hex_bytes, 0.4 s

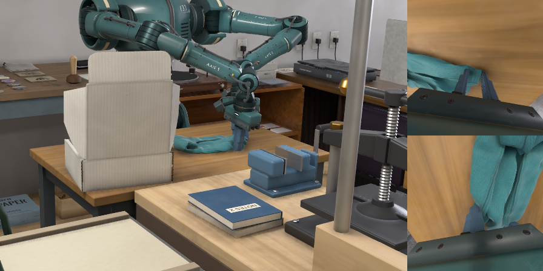R 122 547 1847, -9 99 12, -62 -15 77, 0. L 137 545 1964, 2 96 -28, 95 7 32, 28. Base. Camera 561, 1 27 96, 100 -4 0

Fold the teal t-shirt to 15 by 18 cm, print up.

7F67D28058128007ADFA57FF7D37FB80B8047F4CF1800804801
